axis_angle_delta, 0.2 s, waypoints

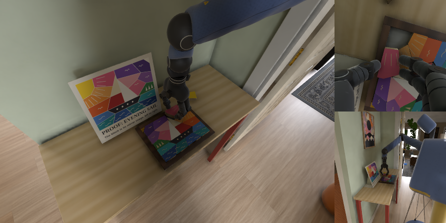R 660 -97 58, 2 -4 -100, -83 -55 0, 37, tips 0 -31 176, 15 26 178, -15 30 178. Base. Camera 249 84 629, 57 -21 -80, -26 -96 7

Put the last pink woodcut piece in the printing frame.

position: 0.0 -0.1 0.0; rotation: -0.11 -0.64 0.76 0.7; gripper: 2.2; thumb: 0.0 0.6 -0.1; index: 0.0 -0.2 0.0; middle: 0.0 -0.5 -0.1
base: 0.0 0.0 0.0
